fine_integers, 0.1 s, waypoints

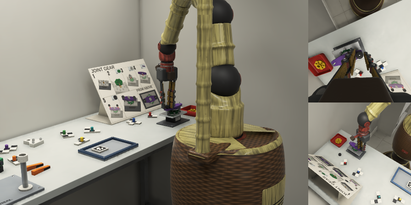R 517 -282 105, 1 0 -100, 27 96 0, 30. Camera -708 1163 599, 65 -72 -25, -74 -67 -1
51700,-28204,10542,4254,31059,57,2970

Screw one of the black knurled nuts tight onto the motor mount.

51688,-28265,10635,-2962,31218,51,3361
